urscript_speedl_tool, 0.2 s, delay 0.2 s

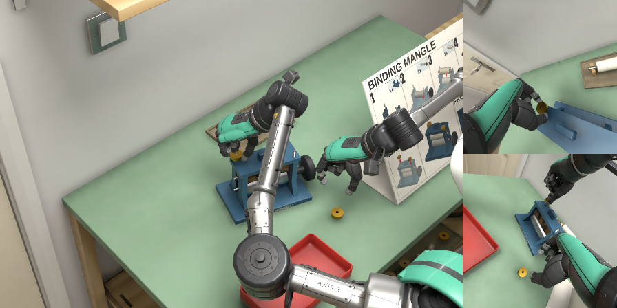R 228 1045 974, 0 100 0, -86 0 50, 26, tips 15 18 125, 16 75 126, 6 44 74, -10 40 66, -21 39 59. L 17 1012 1030, 0 100 1, 94 0 -33, 11, tips 14 -29 124, 15 -65 125, 7 -45 63, -10 -43 56, -22 -42 51. Base. Camera 1967, 0 70 71, 100 -1 0

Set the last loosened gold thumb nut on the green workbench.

speedl(in_tool([0.000, 0.000, 0.000, 0.00, 0.00, 0.00]), a=5) # right
rq_move(186) # right
set_thumb([0.000, 0.000, 0.000]) # right
set_index([0.000, 0.000, 0.000]) # right
set_middle([0.000, 0.000, 0.000]) # right
set_ring([0.000, 0.000, 0.000]) # right
set_little([0.000, 0.000, 0.000]) # right
speedl(in_tool([0.000, 0.000, 0.000, 0.00, 0.00, 0.00]), a=5) # left
rq_move(255) # left
set_thumb([0.000, 0.000, 0.000]) # left
set_index([0.000, 0.000, 0.000]) # left
set_middle([0.000, 0.000, 0.000]) # left
set_ring([0.000, 0.000, 0.000]) # left
set_little([0.000, 0.000, 0.000]) # left
set_base([0.000, 0.000, 0.00])
